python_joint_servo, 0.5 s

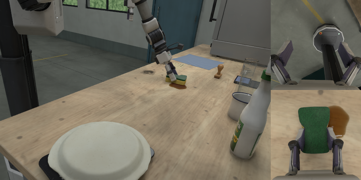R joints 114 2 85 -97 -18 123, 716 -327 28, 49 -31 -82, -53 -85 0, 46. L joints 146 0 98 0 -48 0, 564 249 228, 0 0 -100, 0 -100 0, 96. Torso joints 730. Camera 347 -1163 346, 19 89 -42, 98 -17 8
right.servo_j([1.990, 0.030, 1.480, -1.700, -0.309, 2.146])
right.gripper.move(0.046)
left.servo_j([2.547, 0.000, 1.711, 0.001, -0.834, 0.000])
left.gripper.move(0.096)
torso.move(0.730)

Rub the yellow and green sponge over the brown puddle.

right.servo_j([2.029, 0.195, 1.617, -2.125, -0.344, 2.422])
right.gripper.move(0.043)
left.servo_j([2.545, -0.002, 1.708, 0.002, -0.836, -0.001])
